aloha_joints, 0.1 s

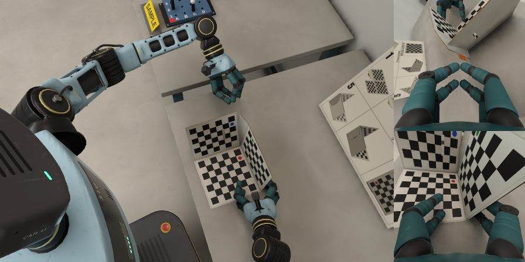R joints 24 40 -57 102 74 -29 39, 456 -5 37, 33 79 -52, 94 -26 21, 57, tips 19 -37 131, 19 36 131, -19 36 131, -19 -36 131. L joints 36 44 -28 68 103 -86 -46, 526 250 108, 4 -79 -61, -67 43 -61, 0, tips 18 9 130, 19 -7 129, -19 -8 130, -19 8 129. Torso joints 767. Base. Camera 236 -164 938, 15 40 -91, 89 -44 -4
[0.634, 0.772, -0.494, 1.179, 1.804, -1.501, -0.799, 0.00, 0.018, 0.009, 0.130, 0.019, -0.007, 0.129, -0.019, -0.008, 0.130, -0.019, 0.008, 0.129, 0.420, 0.707, -0.990, 1.785, 1.286, -0.509, 0.672, 0.51, 0.019, -0.037, 0.131, 0.019, 0.036, 0.131, -0.019, 0.036, 0.131, -0.019, -0.036, 0.131, 0.767, 0.000, 0.000, 0.000]

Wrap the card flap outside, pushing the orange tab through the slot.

[0.708, 0.709, -0.553, 1.080, 1.770, -1.543, -0.634, 0.05, 0.018, 0.011, 0.131, 0.019, -0.011, 0.131, -0.019, -0.012, 0.131, -0.019, 0.012, 0.131, 0.411, 0.694, -0.997, 1.765, 1.263, -0.486, 0.660, 0.50, 0.019, -0.037, 0.131, 0.019, 0.035, 0.130, -0.019, 0.037, 0.131, -0.019, -0.044, 0.132, 0.766, 0.000, 0.000, 0.000]
